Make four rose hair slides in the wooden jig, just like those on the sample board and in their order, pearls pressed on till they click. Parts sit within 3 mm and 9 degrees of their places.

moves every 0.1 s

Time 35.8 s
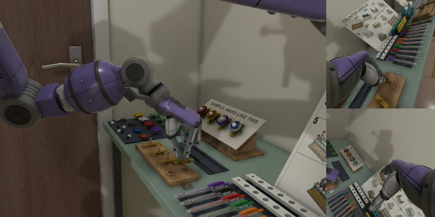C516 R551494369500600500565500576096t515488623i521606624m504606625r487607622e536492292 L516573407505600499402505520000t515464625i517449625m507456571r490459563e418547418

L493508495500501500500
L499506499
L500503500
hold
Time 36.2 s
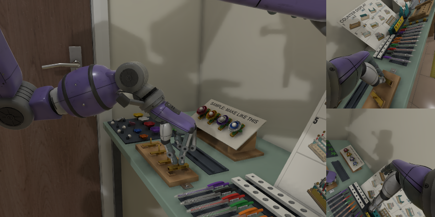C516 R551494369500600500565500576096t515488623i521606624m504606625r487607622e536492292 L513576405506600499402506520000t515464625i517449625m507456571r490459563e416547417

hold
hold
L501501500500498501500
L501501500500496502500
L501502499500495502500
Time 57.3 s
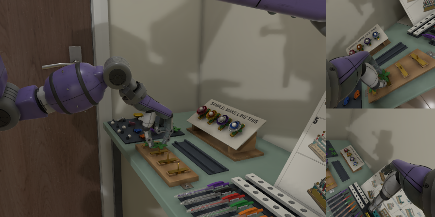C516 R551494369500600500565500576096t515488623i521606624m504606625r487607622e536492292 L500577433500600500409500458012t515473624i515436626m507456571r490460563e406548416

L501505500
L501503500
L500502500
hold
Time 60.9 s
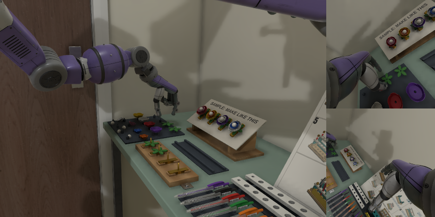C516 R551494369500600500565500576096t515488623i521606624m504606625r487607622e536492292 L506574494500600499409499459024t515480625i515426626m506456574r490460566e425529442

L500509502
hold
hold
hold
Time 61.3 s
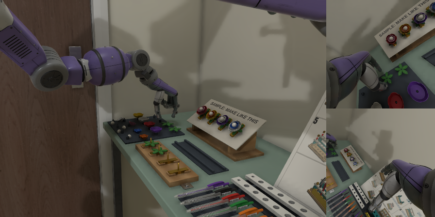C516 R551494369500600500565500576096t515488623i521606624m504606625r487607622e536492292 L506576495500600500409500458024t515480625i515426626m506456574r490460566e425529441

hold
L500504500
L500507500
L501509500
L501509500
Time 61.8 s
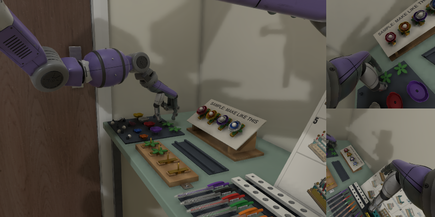C516 R551494369500600500565500576096t515488623i521606624m504606625r487607622e536492292 L506579495500600500409500459024t515480625i515426626m506456574r490460566e426529441

L500509500
L500507500
L500506500
L500504500
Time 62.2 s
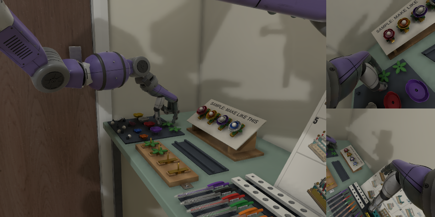C516 R551494369500600500565500576096t515488623i521606624m504606625r487607622e536492292 L506582495500600500409500458024t515480625i515426626m506456574r490460566e427530440

hold
hold
Lt500496500i500505500
Lt500494500i500507500
Lt500494500i500507500
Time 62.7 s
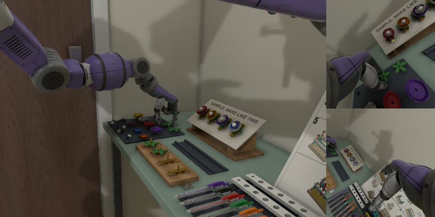C516 R551494369500600500565500576096t515488623i521606624m504606625r487607622e536492292 L507582495500600500409500458018t515477625i515430626m506456574r490460566e427530440

Lt500495500i500507500
Lt500495500i500507500
Lt500495500i500508500
Lt500498499i500505499
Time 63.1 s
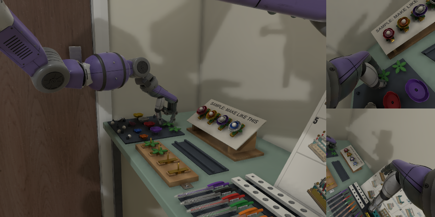C516 R551494369500600500565500576096t515488623i521606624m504606625r487607622e536492292 L507582495500600500409500458011t515473625i515436627m506456574r490460566e427530440

Lt501496499i501506498m500500499r500500499
L500500500i501505498m500500498r500500498
L500497500m500500497r500500497
L500492499t500496499i500504499
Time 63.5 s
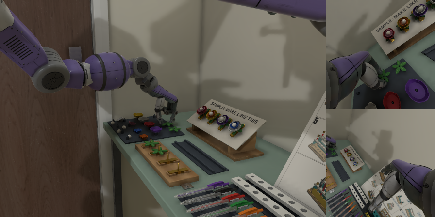C516 R551494369500600500565500576096t515488623i521606624m504606625r487607622e536492292 L507582495500600500409500458012t515473625i515437626m506456572r490460564e427530440

L500485496
L499480492
L499479482
L500481471
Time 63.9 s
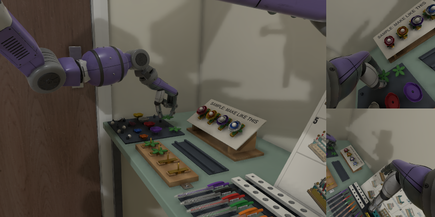C516 R551494369500600500565500576096t515488623i521606624m504606625r487607622e536492292 L506574491500600500409500458012t515473625i515437626m506456571r490460563e423531440

L501486460
L501492454
L500497452
L500499451
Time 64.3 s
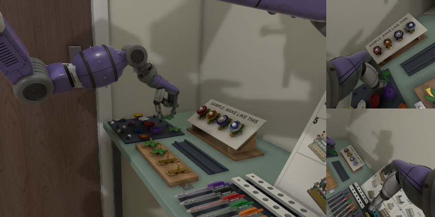C516 R551494369500600500565500576096t515488623i521606624m504606625r487607622e536492292 L506570475500600501409500458012t515473625i515437626m506456571r490460563e417537435

L500500451e493516479
L501500450
L501500450
L500501450
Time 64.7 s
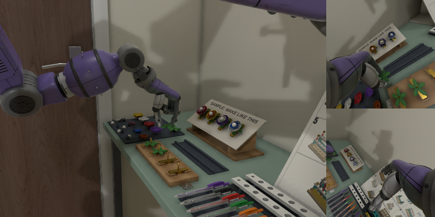C516 R551494369500600500565500576096t515488623i521606624m504606625r487607622e536492292 L506570451500600500409500458012t515473625i515437626m506456571r490460563e414543426

L500501451
L501501452
L501502455
L500504461
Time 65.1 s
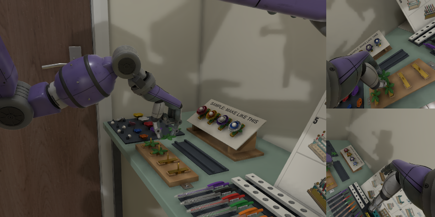C516 R551494369500600500565500576096t515488623i521606624m504606625r487607622e536492292 L506570430500600500409500458012t515473625i515437626m506456571r490460563e414548416

L500506468
L500508476
L501508488
L500508495
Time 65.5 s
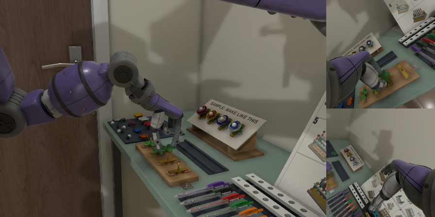C516 R551494369500600500565500576096t515488623i521606624m504606625r487607622e536492292 L506573420500600500409500458012t515473625i515437626m506456571r490460563e413550411

L500505499
hold
hold
hold
L500501501
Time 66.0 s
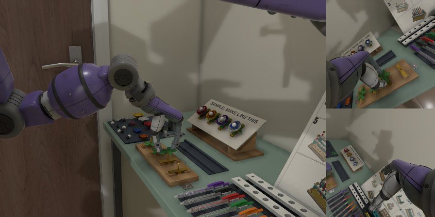C516 R551494369500600500565500576096t515488623i521606624m504606625r487607622e536492292 L506575419500600500409500458012t515473625i515437626m506456571r490460563e413550410

L501502501
L501504501
L501505501501501500500
L500506500
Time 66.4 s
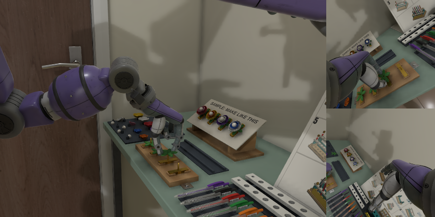C516 R551494369500600500565500576096t515488623i521606624m504606625r487607622e536492292 L507576420500600501409500459012t515473625i515437626m506456571r490460563e413550410

L500506500
L500506500
L500505500
L500504500
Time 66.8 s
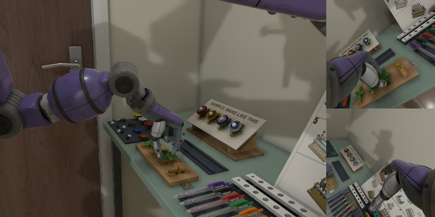C516 R551494369500600500565500576096t515488623i521606624m504606625r487607622e536492292 L507579420500600501409500459012t515473625i515437626m506456571r490460563e412550410

hold
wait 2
Lt500498500i501502500
Lt500499500i500501500
Lt500501500i500499500
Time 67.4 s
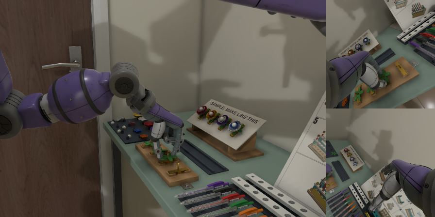C516 R551494369500600500565500576096t515488623i521606624m504606625r487607622e536492292 L507579420500600501409500459012t515474625i516437626m506456571r490460563e412550410

Lt500502500i499498500
Lt500502500i499497500
Lt500503500i499497500
Lt500507499i500490499m500500501r500500501
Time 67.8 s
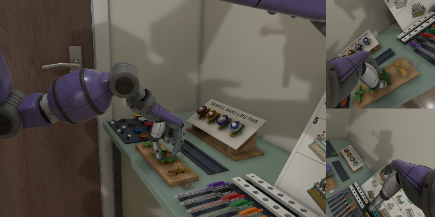C516 R551494369500600500565500576096t515488623i521606624m504606625r487607622e536492292 L507579420500600501409500459016t515476625i515435626m506456571r490460563e412550410

Lt500505499m500500502r500500502
Lt500502500i500494500r500500503
Li500499500m500500502
L500497500t501499500
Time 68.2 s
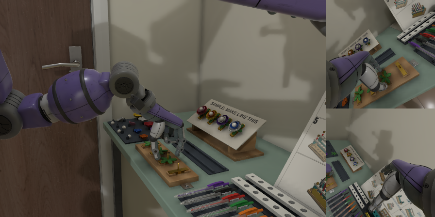C516 R551494369500600500565500576096t515488623i521606624m504606625r487607622e536492292 L507579420500600501409500459025t514481624i515426626m506456573r490460565e412550410

L500492500
L500486504t500499500m500500501
L501482512
L502483524
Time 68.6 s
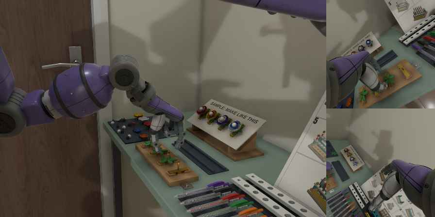C516 R551494369500600500565500576096t515488623i521606624m504606625r487607622e536492292 L507574422500600501409500459023t515480624i515426626m506456574r490460566e414550412

L503489536
L504494545
L504497549
L504498551
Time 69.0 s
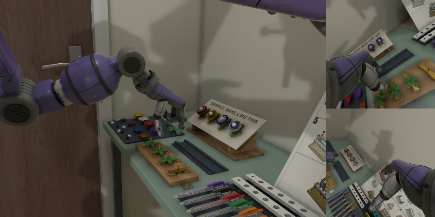C516 R551494369500600500565500576096t515488623i521606624m504606625r487607622e536492292 L508570437499600501409500459023t515480625i515426626m506456574r490460566e416545421

L504499551
L504500551
L504501550499499500500
L504502550
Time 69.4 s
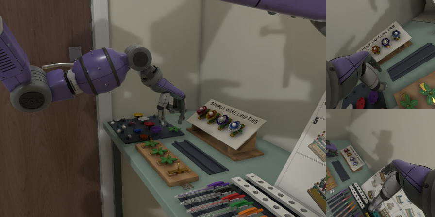C516 R551494369500600500565500576096t515488623i521606624m504606625r487607622e536492292 L511570462499600500409499459023t515480625i515426626m506456574r490460566e420539431

L504503545500500499500
L503506540
L502509530
L502511520
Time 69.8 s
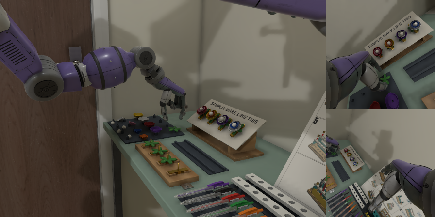C516 R551494369500600500565500576096t515488623i521606624m504606625r487607622e536492292 L512572478500600499409499459023t515480625i515426626m506456574r490460566e425534436

L501511509
L500509503
hold
hold
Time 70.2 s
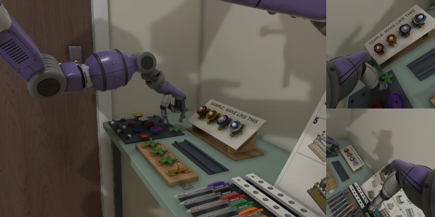C516 R551494369500600500565500576096t515488623i521606624m504606625r487607622e536492292 L512576482500600500409500459023t515480625i515426626m506456574r490460566e426533436

hold
L500504499
L500507499
L500509500
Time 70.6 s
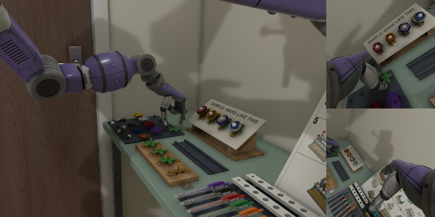C516 R551494369500600500565500576096t515488623i521606624m504606625r487607622e536492292 L512578481500600500409500459023t515480625i515426626m506456574r490460566e426534436

L500510500
L501509500
L500508500
L500505500
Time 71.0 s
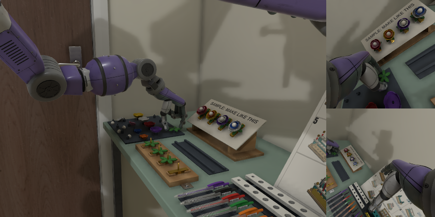C516 R551494369500600500565500576096t515488623i521606624m504606625r487607622e536492292 L512582482500600500409500459023t515480625i515426626m506456574r490460566e426534435

L500503500
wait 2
L500500500
hold
Lt500497500i500503500
Lt500495500i500506500
Lt500495500
